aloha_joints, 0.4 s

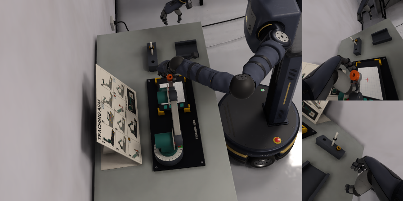R joints 79 67 -85 130 -131 73 -112, 477 -237 131, 0 1 -100, 100 1 0, 52, tips 15 13 124, 21 80 126, 4 80 125, -12 81 122, -28 82 109. L joints 116 53 -122 105 115 -41 -22, 524 177 172, 0 1 -100, -49 87 1, 41, tips 14 -19 124, 24 -75 126, 7 -75 125, -10 -40 66, -22 -39 59. Torso joints 680. Base. Camera 521 1337 1625, 6 -58 -81, -99 6 -12
[2.016, 0.927, -2.131, 1.841, 2.002, -0.708, -0.377, 0.43, 0.014, -0.019, 0.124, 0.024, -0.075, 0.126, 0.007, -0.075, 0.125, -0.010, -0.040, 0.066, -0.022, -0.039, 0.059, 1.375, 1.171, -1.476, 2.276, -2.278, 1.273, -1.947, 0.54, 0.015, 0.013, 0.124, 0.021, 0.080, 0.126, 0.004, 0.080, 0.125, -0.012, 0.081, 0.122, -0.028, 0.082, 0.109, 0.680, 0.000, 0.000, 0.000]

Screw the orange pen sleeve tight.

[2.146, 0.897, -2.265, 2.018, 1.429, -0.661, 0.608, 0.43, 0.015, -0.018, 0.124, 0.024, -0.076, 0.126, 0.007, -0.075, 0.125, -0.010, -0.040, 0.066, -0.021, -0.040, 0.059, 1.375, 1.170, -1.477, 2.276, -2.279, 1.274, -1.946, 0.54, 0.016, 0.013, 0.124, 0.021, 0.080, 0.126, 0.004, 0.080, 0.125, -0.012, 0.080, 0.122, -0.027, 0.083, 0.109, 0.679, 0.000, 0.000, 0.000]
